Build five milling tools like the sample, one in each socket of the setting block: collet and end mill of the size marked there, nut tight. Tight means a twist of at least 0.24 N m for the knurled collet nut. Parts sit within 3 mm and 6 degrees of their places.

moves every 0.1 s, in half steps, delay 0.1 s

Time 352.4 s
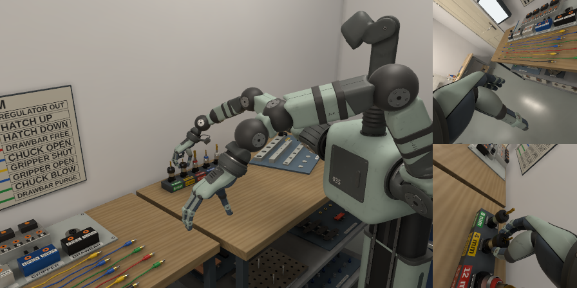C520 R460656616500600500402500481027t512520604i520559605m505560605r492534552e533576586 L495605424501600500593499537081t513510603i518411604m503411605r489410602e587536426

R503496501502608499500t502512497i499495499m499493498r500500498
R503496501502608499500t502510498i499496499m499494498r500500498
R503496501503606498500t502508498i499498499m500496498r500501498
R503496501503606498500t501506499i500498500m500497499
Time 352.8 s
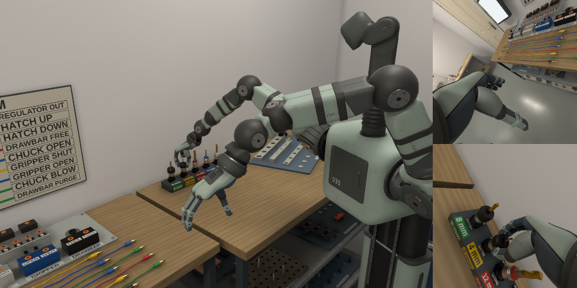C520 R460656616500600500415500553027t513519604i520559605m505559605r492534549e529564572 L495605424501600500593499538081t513510603i518411604m503411605r489410602e587536426

R503496501502606499500t501504499i500499500r500501499
R504496500502608499500t501508499i500497500m500495499r500501500
R504496500502608499500i499497499r500501499
R504496500502600499500t501509498i499496499m500494498
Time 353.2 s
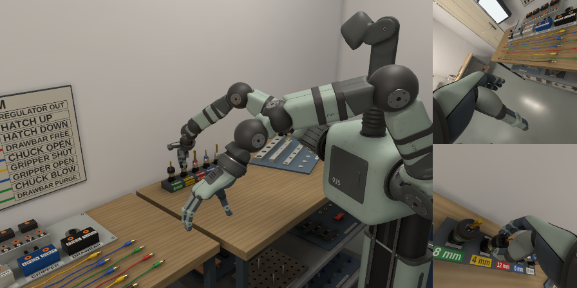C520 R460655616501600500475500597028t513518604i520559605m505560605r492535548e520570560 L495605424501600500593499538081t513510603i518411604m503411605r489410602e587536426

R504498500502584499500t501508498m500495498
R505498497500562500500t501505499i500499500m500497499
R507496496500536500500t500501500i500501500m500500501r500500501
R507496496500516500500t501500500m500501500
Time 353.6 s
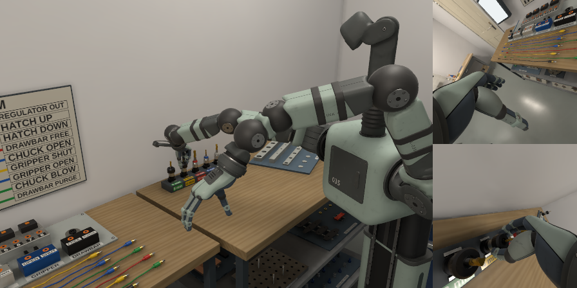C520 R460656616501600500535500594028t513518604i520558605m505559605r492536547e512591556 L495605424501600500593499537081t513510603i518411604m503411605r489410602e587536426

Rt500499500i500501500m500501500
Ri500501500m500501500
Rt500499500i500502500m500502500
R504496500t500496500i500505500m500505500
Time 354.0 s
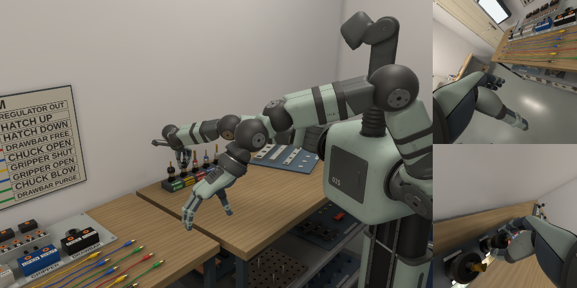C520 R460655616501600500542500591032t513517605i520561605m506561606r492536548e512595556 L495605424501600500593499537081t513510603i518411604m503411605r489410602e587536426

Rt500495500i500506500m500505500r500499503
Ri500504500r500498505
R504496500t500498500r500498505
Rr500499504
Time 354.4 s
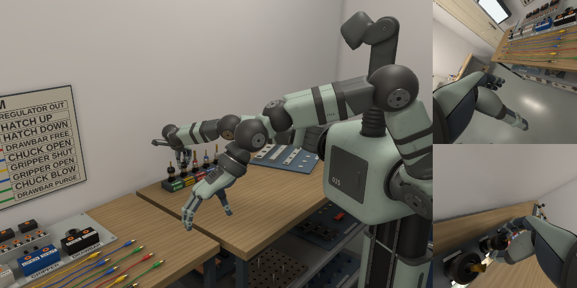C520 R460655616501600500542500591041t513512605i520566605m506566606r492534552e512595556 L495605424501600500593499537081t513510603i518411604m503411605r489410602e587536426

hold
hold
R504498500500474500500
R504498500500446500500r500500501
R504496495500422500500t500501500
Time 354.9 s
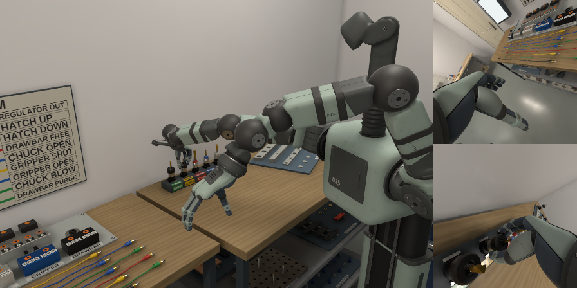C520 R460655616501600500536500593042t513512605i520566605m506566606r492534555e512592556 L495605424501600500593499537081t513510603i518411604m503411605r489410602e587536426

R504496495501408502500e539392529
R503496498499398503500
R503498498499394503500
R503500498498392501500
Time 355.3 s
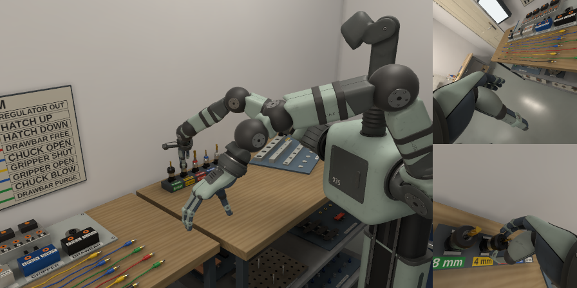C520 R460655616501600501474500597041t513512605i520566605m506566606r492534556e520570561 L495605424501600501593499537081t513510603i518411604m503411605r489410602e587536426

R503500498498392501500
R504498500499392503500
R504498500499394503500
R504496500499390503500
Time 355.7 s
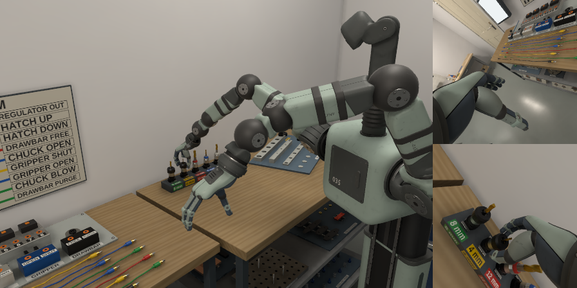C520 R460655616500600500414500551041t513512605i520566605m506566606r492534556e530563574 L495605424501600500593499537081t513510603i518411604m503411605r489410602e587536426

R503498498498392501500t500501500i500499500m500498499
R504498500500400500500t500505500i500496500m500494499
R504500500500414500500i500495500
R507498501500436500500t500505500i500495500m500495500
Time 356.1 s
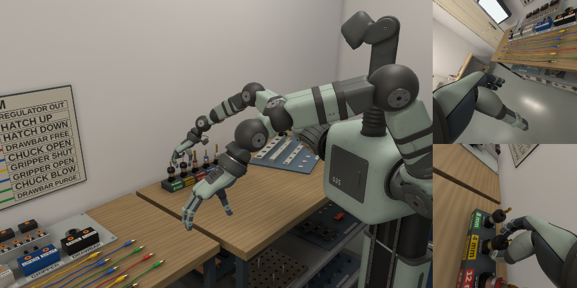C520 R460655615500600500402500478038t513514605i520565605m506564605r492534556e535576587 L495605424501600500593499537081t513510603i518411604m503411605r489410602e587536426

R508496502501458502500t500502500i500499500m499500500
R506496499501486502500t501512497i499496499m500496498r500500498
R505498497500516500500t502526492i499489497m500489496
R503496494499544498500t503532487i498484495m500484494r500500497
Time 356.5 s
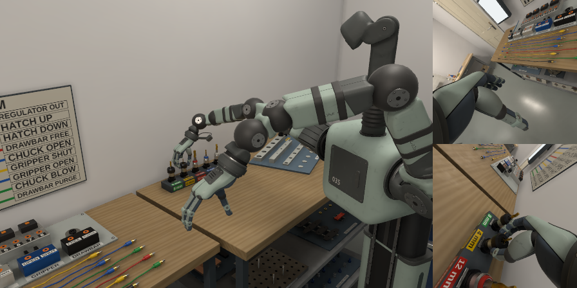C520 R461656616499600501414500449028t513520604i520560605m505560604r492534555e536587592 L495605424501600500593499537081t513510603i518411604m503411605r489410602e587536426

R503496496500564500500t503529489i498486496m499485495
R502494499500584500500i498486496m499484495r500500498
R503494501502598499500t504525491i499487497m499486496r500500498
R503496501502604499500t504521494i499490498m500489497r500500498
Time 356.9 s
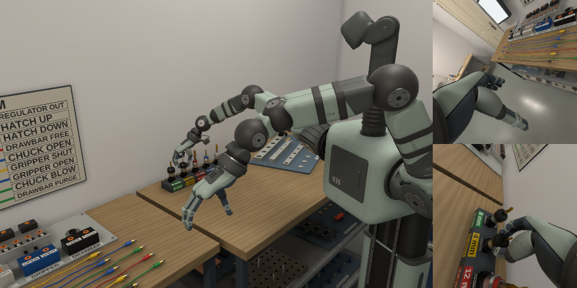C520 R460656616500600500401500488026t512521604i520559605m505559605r492534552e534573585 L495605424501600500593499537081t513510603i518411604m503411605r489410602e587536426

R503496501502606499500t503515496i499493499m500492498r500500498
R503496501502608499500t502510498i499496499m500494498r500500498
R503496501502608499500t501507499i499497500m500496499r500500498
R502496499503608498500t501505499i499498499m500497499r500501498
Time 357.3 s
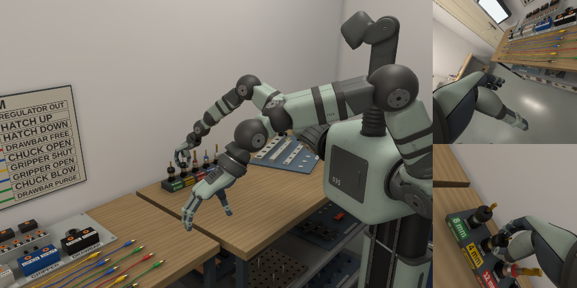C520 R460655616500600500419500559027t513520604i520559605m505559605r492534550e528563571 L495605424501600500593499538081t513510603i518411604m503411605r489410602e587536426

R502496499503608498500t501504499m500498499r500501499
R502496499502608499500t501503499i499499499r500501500
R504496500502608499500t501507499i499498500m500497499r500501501
R504498500500594500500t502513498i499495500m500495499
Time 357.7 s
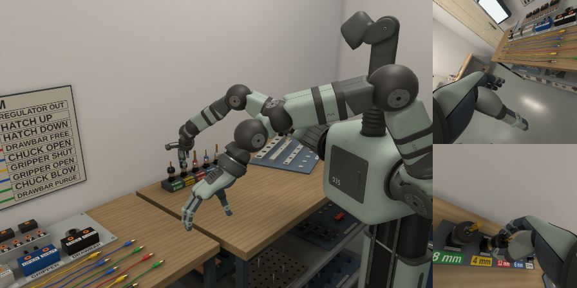C520 R460655616501600500493500600029t513518604i520559605m505559605r492535548e516577557 L495605424501600500593499537081t513510603i518411604m503411605r489410602e587536426

R504498500500576500500t502515497i499494499m500494498
R505498497500550500500t501506499i500497499m500498499
R505498497502526499500t500499500i500500499m500501500r500500499
Rt500498500i500501500
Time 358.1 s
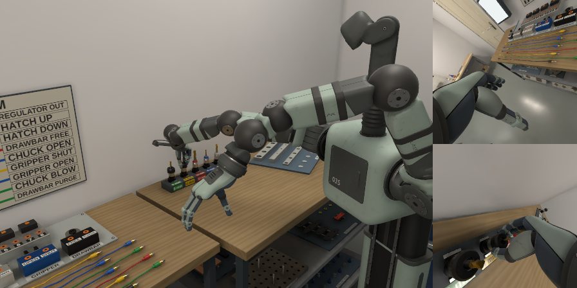C520 R460655616501600500538500593028t512519604i519560605m505559605r492535549e512593556 L495605424501600500593499537081t513510603i518411604m503411605r489410602e587536426

Rt501498500m500502500
Ri500502500
Rt501498500i500503500m500503500
Rt500496500i500504500m500504500
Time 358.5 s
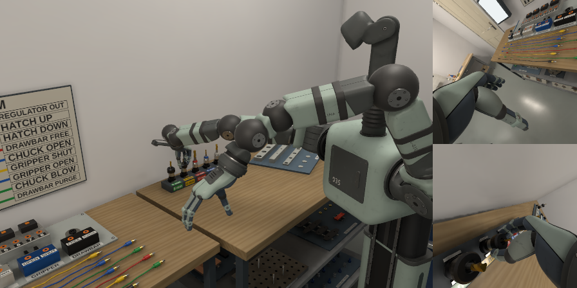C520 R460655616501600501542499591032t512516605i520561605m505561605r492535548e512595556 L495605424501600500593499537081t513510603i518411604m503411605r489410602e587536426

Rm500504500r500499501
Ri500502500r500499504
R506498499498492501500r500499505
R504498500498470501500i500501500m500501500r500499505
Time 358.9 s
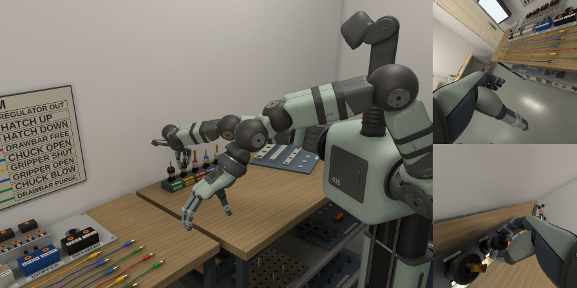C520 R460655616501600501541499591040t512513605i520565605m505565605r492534549e512595556 L495605424501600500593499537081t513510603i518411604m503411605r489410602e587536426

R504498500500444500500
R505496497500420500500i500501500r500500502e529390516
R504496495499406503500
R503496496499398503500
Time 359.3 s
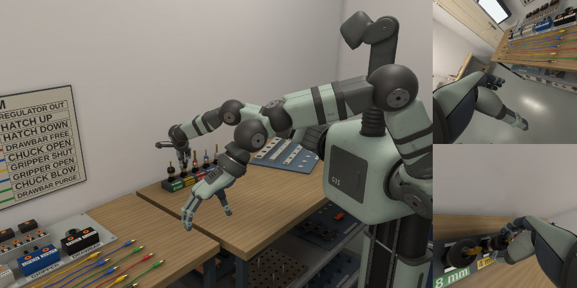C520 R460655616502600500506500600041t512512605i520566605m505566605r492533554e515579557 L495605424501600500593499537081t513510603i518411604m503411605r489410602e587536426

R503498498499396503500
R502500499498392501500
R502500499498392501500
R504498500499392503500
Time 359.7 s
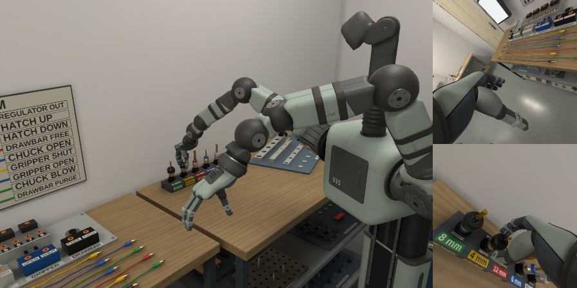C520 R460655616501600500436500577041t512512605i520566605m505566605r492534555e526564568 L495605424501600500593499537081t513510603i518411604m503411605r489410602e587536426

R504496500499392503500
R504496500499392503500
R503498498499392503500t500502500i500499501m501499501
R504500500500402500500t500505500i500496501m501496501
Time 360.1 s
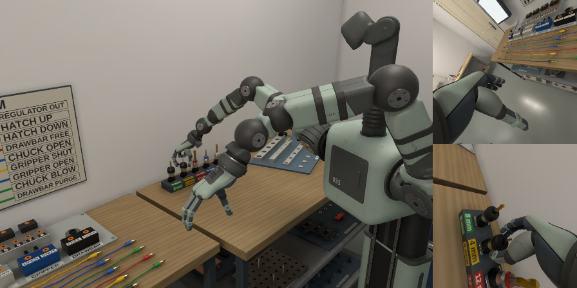C520 R460655616499600500401499511041t512512605i520566605m505566605r492534555e533568581 L495605424501600500593499537081t513510603i518411604m503411605r489410602e587536426

R504500500500418500500t500505500i500495500m500495500
R507498501500440500500t500505500i500494500m500494500
R508496502501462502500i500498499m500498499
R507496501500492500500t501515497i500493499m500494498r500500499
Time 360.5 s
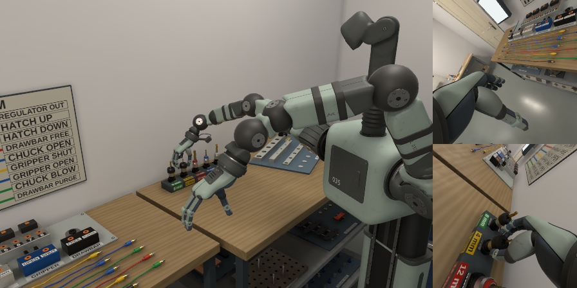C520 R460656615500600500412500453033t513516605i520561606m505561605r492534555e536587592 L495605424501600500593499538081t513510603i518411604m503411605r489410602e587536426

R505498497500520500500t502522493i499490497m499491496r500500497
R502498495500548500500t501516495i499492498m499493497
R503496496500568500500t501516496i499491498m500491498r500500498
R503494501502588499500t502517496r500500498
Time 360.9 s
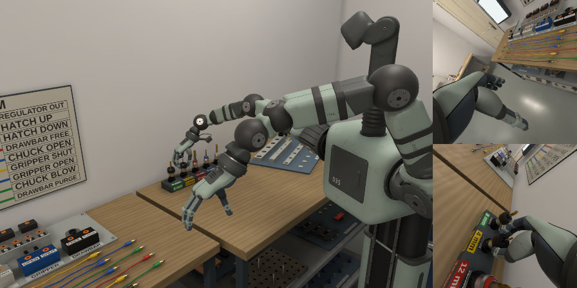C520 R460656616499600500408499462027t512519604i520558605m505559604r492534553e535583590 L495605424501600500593499537081t513510603i518411604m503411605r489410602e587536426

R504494503502600499500r500500498
R504496503502606499500t503515497i499493499m499493498r500500498
R503496501502606499500t503514497i499493499m499493498r500500498
R503496501502606499500t503513497i499494498m500494498r500500498
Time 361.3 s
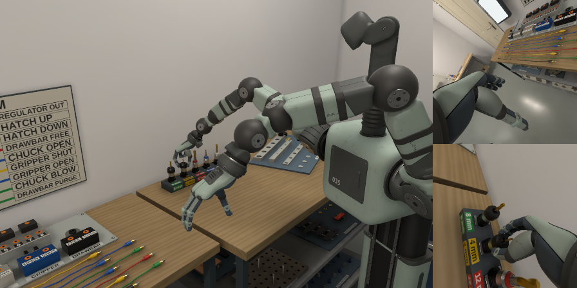C520 R460656616500600500404500529027t512519604i520558605m506559605r492534550e531566577 L495605424501600500593499538081t513510603i518411604m503411605r489410602e587536426

R503496501502606499500t502510498i499495499m500495499r500501498
R503498501501606497500t501508499i499496499m500496499
R503498501502606499500t501507499
R504496500502608499500t501505499i499497499m500497499r500501499
